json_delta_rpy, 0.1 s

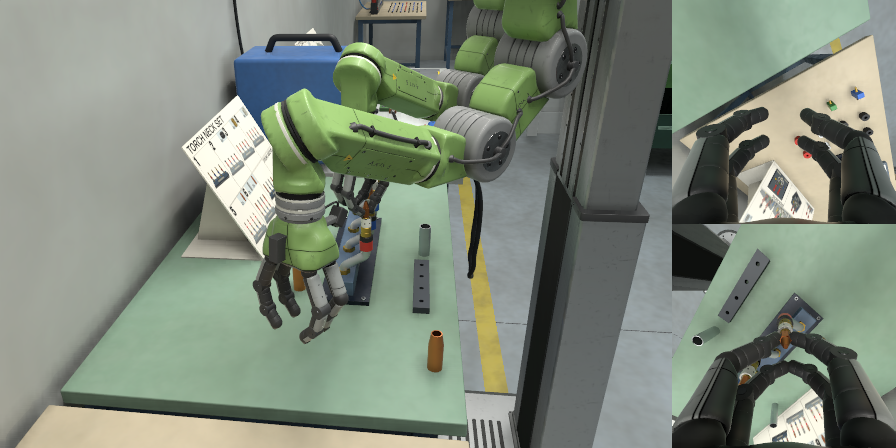R 327 96 187, 0 0 -100, 76 65 0, 5, tips 18 -9 146, 18 13 146, -18 10 144, -18 0 143. L 370 486 201, 4 7 -100, -86 50 0, 34, tips 18 25 147, 18 -25 146, -18 -25 146, -18 25 146. Base. Camera 230 1089 652, 13 -88 -45, -99 -13 -3

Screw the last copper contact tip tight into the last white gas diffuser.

{"right": {"position": {"x": -1.7, "y": -0.8, "z": 0.3}, "rotation": {"roll": 0.0, "pitch": 0.0, "yaw": -5.1}, "grip": 0.00}}
